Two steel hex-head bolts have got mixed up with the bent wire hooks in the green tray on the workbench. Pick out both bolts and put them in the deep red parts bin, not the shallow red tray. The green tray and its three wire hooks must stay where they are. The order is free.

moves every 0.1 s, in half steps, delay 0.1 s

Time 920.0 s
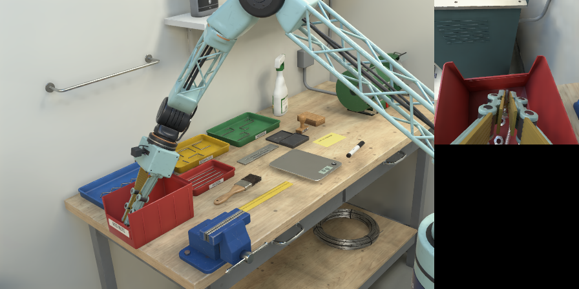C525 R421710575454585473450500587008e528548564

R499510498
hold
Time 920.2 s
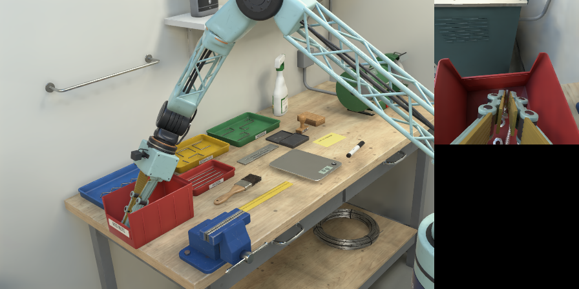C525 R421711575454585474450500587014e527548564

R500502500
hold
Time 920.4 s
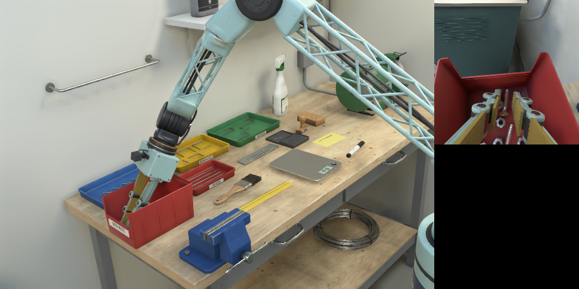C525 R420711575454585474450500587025e527549564

hold
hold
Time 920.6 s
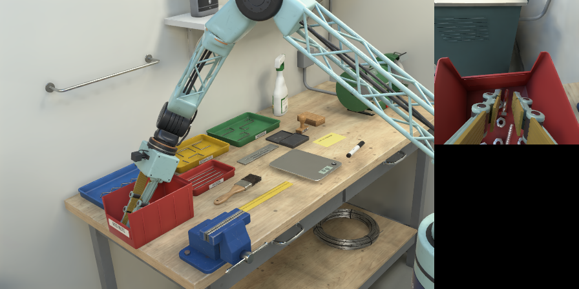C525 R421711575454585474450500587025e527549564

R503482503
R507462505
R511438507
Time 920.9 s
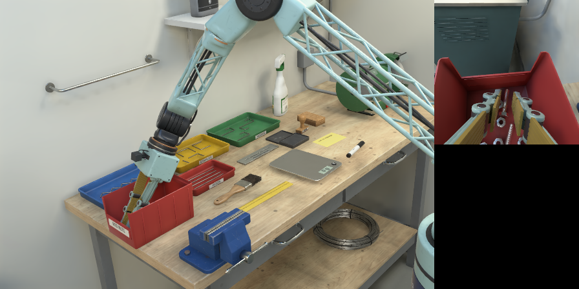C525 R421709575453584474450499587025e529546563

R512426505499500498500
R514412507
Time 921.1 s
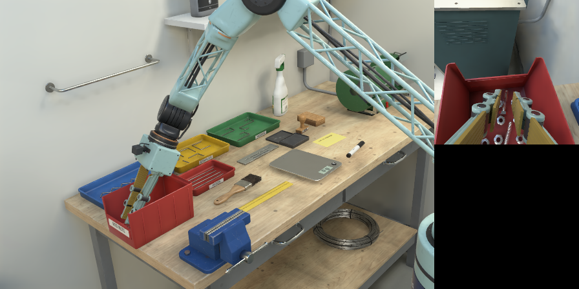C525 R422703576453584474451499587025e533542562

R516400510
R522394513
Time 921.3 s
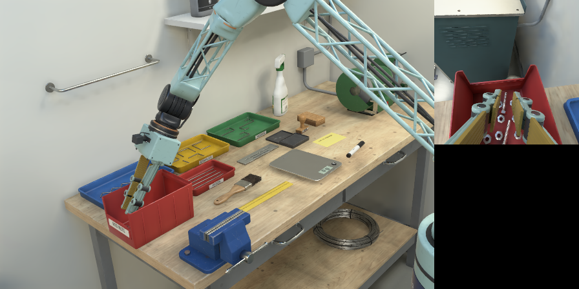C525 R424693577453584474451500587025e538536560

R527394517499500498523
R536400522
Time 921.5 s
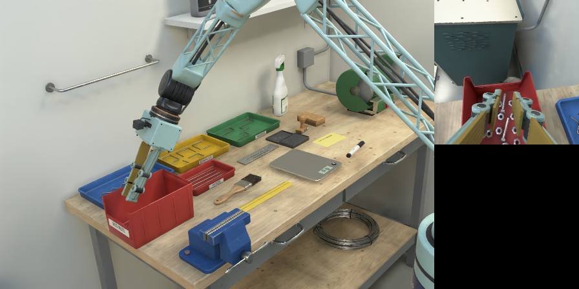C525 R426682578453584474451500587025e545530559

R549408527500498497540
R557418533500498497536
